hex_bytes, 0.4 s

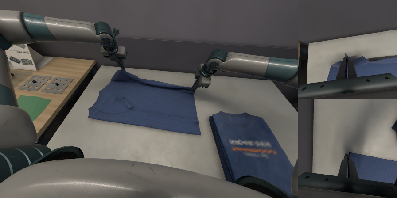R 310 507 461, 3 97 23, -14 23 -96, 5. L -182 420 585, 6 91 40, 99 0 -14, 5. Base. Camera 568, 0 81 59, 100 0 0

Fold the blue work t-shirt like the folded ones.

7F78A37958C47EE803FFF6987FE67F80B8947FFF2B800800800
